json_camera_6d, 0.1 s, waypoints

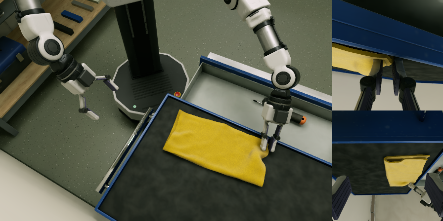R -176 -20 762, 55 59 58, 43 -80 41, 96. L 322 111 815, -13 95 27, 99 15 -3, 13. Camera 1766, -5 -48 -88
{"right": {"position": [-0.176, -0.020, 0.762], "rotation": [-0.715, -0.021, 0.698, 0.428, -0.804, 0.413], "gripper": 0.096}, "left": {"position": [0.322, 0.111, 0.815], "rotation": [0.066, -0.265, 0.962, 0.989, 0.147, -0.028], "gripper": 0.013}}

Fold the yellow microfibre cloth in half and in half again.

{"right": {"position": [-0.176, -0.020, 0.762], "rotation": [-0.718, -0.025, 0.696, 0.428, -0.803, 0.414], "gripper": 0.096}, "left": {"position": [0.317, 0.112, 0.818], "rotation": [0.071, -0.268, 0.961, 0.989, 0.146, -0.032], "gripper": 0.004}}
